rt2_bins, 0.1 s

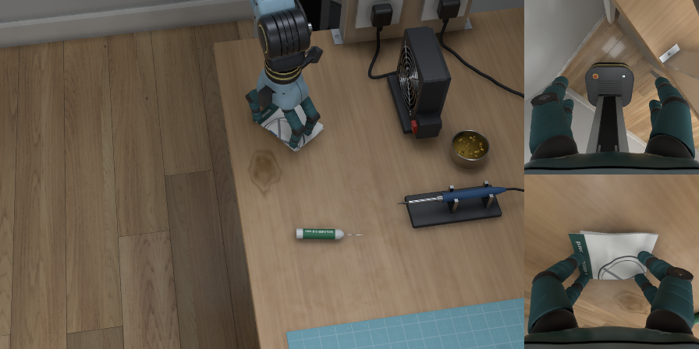R 251 -557 15, 1 0 -100, 99 -12 1, 69, tips 19 -43 131, 19 43 131, -19 43 131, -19 -43 131. L 347 -16 101, 0 0 -100, 0 -100 0, 112, tips 19 66 131, 19 -66 131, -19 -66 131, -19 66 131. Camera 732 -1248 1121, -33 44 -83, 80 60 -1

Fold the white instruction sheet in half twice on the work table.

0 128 128 128 134 127 128 96 128 128 128 128 128 128 128 128 128 128 128 128 128 128 128 128 128 128 0 128 128 128 128 128 128 128 128 128 128 128 128
